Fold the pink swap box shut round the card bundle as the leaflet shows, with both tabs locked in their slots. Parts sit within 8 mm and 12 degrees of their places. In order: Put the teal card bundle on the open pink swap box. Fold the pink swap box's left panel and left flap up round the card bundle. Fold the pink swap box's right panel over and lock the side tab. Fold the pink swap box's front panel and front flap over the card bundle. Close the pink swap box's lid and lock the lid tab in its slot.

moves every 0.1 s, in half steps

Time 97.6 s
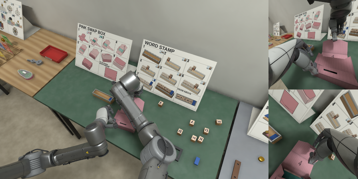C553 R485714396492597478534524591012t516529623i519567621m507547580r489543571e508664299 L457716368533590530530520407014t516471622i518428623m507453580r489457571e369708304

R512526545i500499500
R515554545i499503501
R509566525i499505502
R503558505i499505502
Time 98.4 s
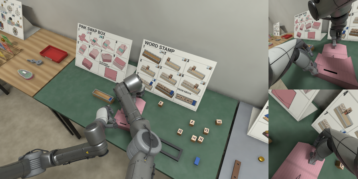C553 R488727403492597477534525591015t516529623i518572624m507547580r489543571e496662304 L457716368533589530530520407014t516471622i518428623m507453580r489457571e369708304

Rt500501499
R501500497
R497500485500502500500
R493494471
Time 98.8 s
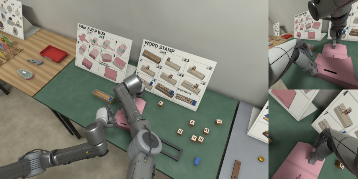C553 R487727402492597477534524591014t516530622i518572624m507547580r489543571e497663303 L457716368534589529530520407014t516471622i518428623m507453580r489457571e369708304

R494470466502498503500
R493444467507490507500e566516469 Lt499506503
R491428461512484511500e576516460
R485422448516482513500e578522452
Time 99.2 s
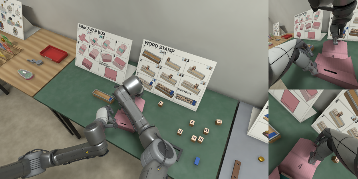C553 R485718395489598482529520594014t516530622i518573624m507547580r489543571e511668296 L457716368534590529530520407014t516471622i518428623m507453580r489457571e369707304

R480426429518480517500
R474436416520478520500i500499500
R469456405520478523500
R467474402520480523500
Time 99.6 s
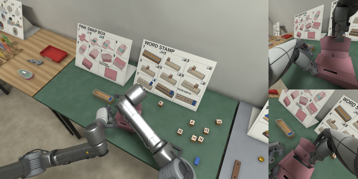C553 R480705380479598495513508599014t516530622i518573624m507547580r489543571e526677280 L457717368533590529530520407014t516471622i518428623m507453580r489457571e369708304

R467496402517482522500
R469514408514484522500i500498499 Lt499507503
R474530426510486520500
R478540445509488518500
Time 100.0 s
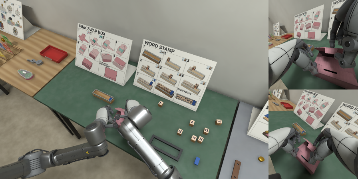C553 R474706362466594503502497600014t516530622i518572623m507547580r489543571e531689261 L457717368533590530530520407013t516470622i518428623m507453580r489457571e369708304

R488544463506486513500 L497516495
R493540474504486509500 L495516492
R497524488
R497510495501496502500 Lt498509502
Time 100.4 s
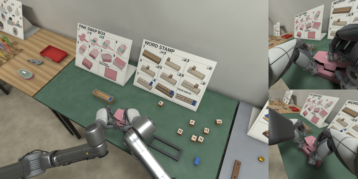C553 R472713356459591504494493600014t516530622i518572623m507547580r489543571e532693252 L457717367533589530530520407012t516469622i518428623m507453580r489457571e369708304

Ri500499500 L496514498
hold
Lt498510503
hold
Ri500500501
hold
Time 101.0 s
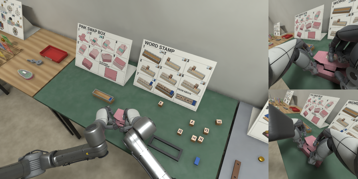C553 R472713356459591504493493600013t516530622i518572623m507547580r489543571e532693252 L457717367533589530530520407013t516470622i518428623m507453580r489457571e369708304

R497500499 Lt498510503
Lt498511503
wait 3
L497514499
Ri499501500
hold
hold
L499514503
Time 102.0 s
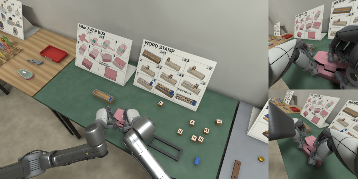C553 R471713356459591504493493600014t516530622i518572624m507547580r489543571e532693252 L457717367533589530530520407014t516471622i518428623m507453580r489457571e368708304

L501514504
hold
hold
hold
L503512505
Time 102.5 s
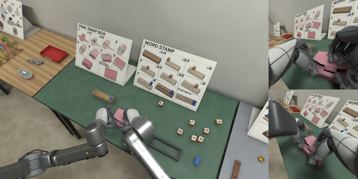C553 R471713356459591504493493600014t516530622i517572624m507547580r489543571e532693252 L457717368533590529530520407015t516472622i518428623m507453580r489457571e369708304

L504510509t499507503
Ri500500499
Lt499504503
Lt499502502
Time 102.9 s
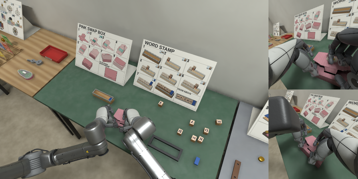C553 R471713356459591504493493600014t516530622i518573623m507547580r489543571e532693252 L457716369533590529529520406019t515476622i518428623m507453580r489457571e369707305

Lt500501502
Ri500499500 Lt500500502
R499502498
R499504498i500499501 Lt500499502
R499506498 Lt500499502
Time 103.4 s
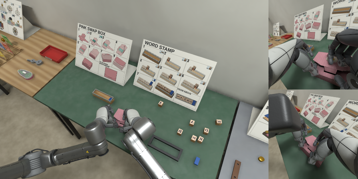C553 R471714356459591504494493600014t516530622i518572624m507547580r489543571e532693252 L457716368533590529529520406017t516474623i518428623m507453580r489457571e369707305

R499508498 Lt500498502
R498510497 Lt500498502
R499510498 Lt500498502
hold
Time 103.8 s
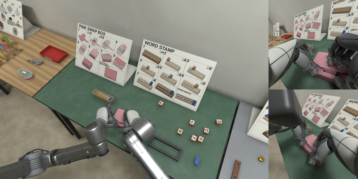C553 R471715355459591504494493600014t516530622i518572624m507547580r489543571e531694251 L457716368533590529529520406015t516472623i518428623m507453580r489457571e369707305

Lt500498501
Lt500498501
hold
R499502498497500499500i499499500 L498512504t500497501
R497502499490500499500 L493506500e491498504
R498504501483500499500 L487496494
R498508501484500498500 L477480491t500498500
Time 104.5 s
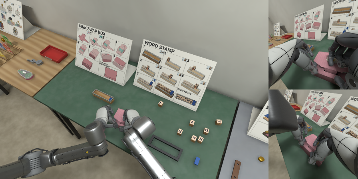C553 R471715355459591500493497600014t516530622i518572623m507547580r489543571e532692254 L457716368533590530530520407013t516470623i518428623m507453580r489457571e368707305

R498514497 L468464487
R498516494 L448448482t500501499
R500520493i499502502 L428442478e453498502
R498520494i499502502 L415438476e444496503
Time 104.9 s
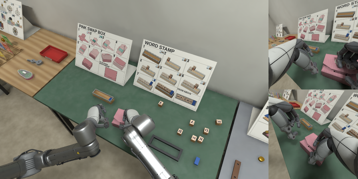C553 R471716356460591497493501600013t516530622i518571622m507547580r489543571e531692255 L446707365533589531530521407013t516470623i518428623m507453580r489457571e361708304

R499522496 L420442476e451496501
Ri499502503 L450464485
Ri498503504 L481486493
Ri498504505
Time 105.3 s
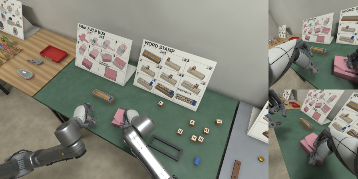C553 R471717356460592497493500600013t516530622i518570621m507547580r489543571e531692255 L435699361533589530530521407013t516470623i518428623m507453580r489457571e354707304

hold
Ri498505505
R500518493i498506505
hold
R498522494i497507506
R498526494
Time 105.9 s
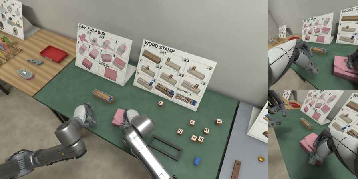C553 R471717356460591497493500600013t516530622i518570622m507547580r489543571e531692254 L435699361533589530530521407013t516470623i518428623m507453580r489457571e355707304

Ri497508506
Ri497509506
Ri497510506
hold
R498520494i497511506
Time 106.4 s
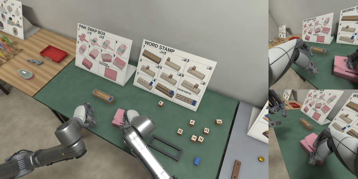C553 R471717356460591498493499600013t516530622i518570622m507547580r489543571e531693254 L435699361533589530530521407013t516470623i518428623m507453580r489457571e355707304

R498496494
R502468489i497512507
R515450469503502501500i497511505e529486479
R531442442513504498500i500500499e541492442
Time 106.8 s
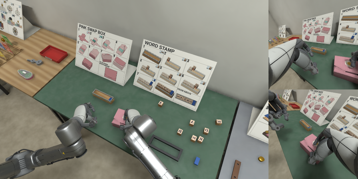C553 R474711352460592499495499600019t516530622i516582629m507547580r489543571e534691253 L436699362533590530530520407013t516470623i518428623m507453580r489457571e355707304

R540444422518506498500i502492496
R542446418518504498500i502492495
R542450422516504499500t500499501i501495497
R540454429515504497500
